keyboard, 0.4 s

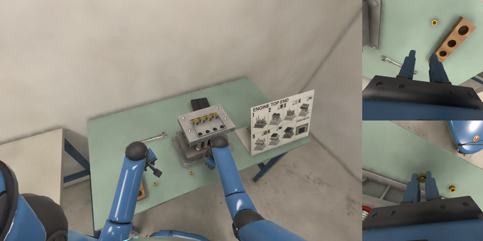R 163 868 378, 0 100 0, -55 0 -83, 16. L -153 763 332, 1 98 21, -79 13 -60, 32. Base. Camera 924, 0 79 62, 100 0 0

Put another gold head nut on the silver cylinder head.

R> x16 L> d12 f72 s30 k10 q14 l1
